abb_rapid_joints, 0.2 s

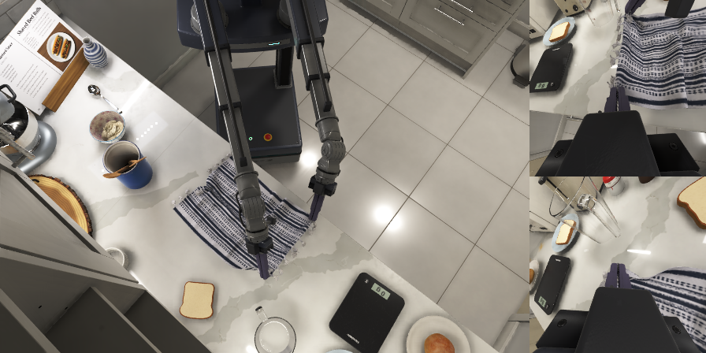R joints -8 204 206 -3 -41 49, 1032 -43 74, 75 7 -66, -40 -75 -53, 2. L joints 3 117 126 26 -47 -54, 860 137 75, 70 -29 -65, -55 -81 -23, 2. Torso joints 652. Camera 1161 -50 1343, -34 3 -94, 9 100 0
T_ROB_R: MoveAbsJ [-7.8,204.2,206.0,-3.1,-41.2,49.0], vmax, fine, tool0;
T_ROB_R: g_MoveTo 2.0;
T_ROB_L: MoveAbsJ [3.1,117.4,125.7,26.4,-46.8,-53.8], vmax, fine, tool0;
T_ROB_L: g_MoveTo 1.9;
Set_torso [651.9];

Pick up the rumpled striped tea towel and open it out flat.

T_ROB_R: MoveAbsJ [-9.1,221.3,222.9,-2.9,-41.4,50.3], vmax, fine, tool0;
T_ROB_R: g_MoveTo 0.2;
T_ROB_L: MoveAbsJ [5.1,132.2,140.5,27.1,-47.5,-55.7], vmax, fine, tool0;
T_ROB_L: g_MoveTo 0.0;
